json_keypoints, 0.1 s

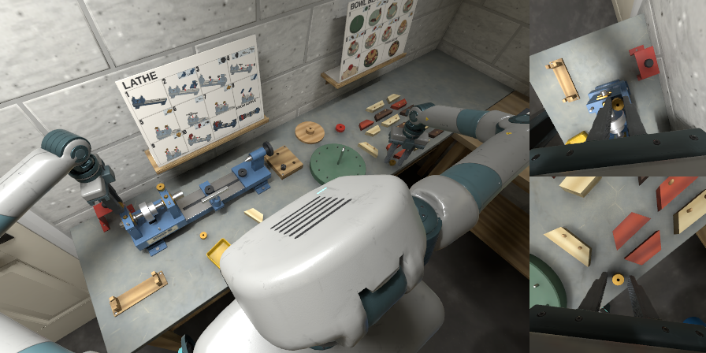R 329 -785 26, 0 0 -100, -77 -64 0, 43. L 621 210 204, 0 -1 -100, 99 -17 0, 24. Base. Camera 49 83 926, 47 -34 -82, -57 -82 1
{"right": {"points": [329.3, -785.3, 145.6, 353.1, -764.5, 25.5, 304.5, -805.4, 25.6]}, "left": {"points": [621.5, 210.5, 324.4, 642.7, 206.0, 204.3, 599.7, 213.5, 204.4]}, "base": [0.0, 0.0, 0.000]}

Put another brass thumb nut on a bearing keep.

{"right": {"points": [329.1, -785.2, 141.1, 351.8, -765.6, 21.0, 305.5, -804.5, 21.1]}, "left": {"points": [621.6, 210.4, 321.6, 631.1, 207.9, 201.5, 611.4, 211.3, 201.6]}}
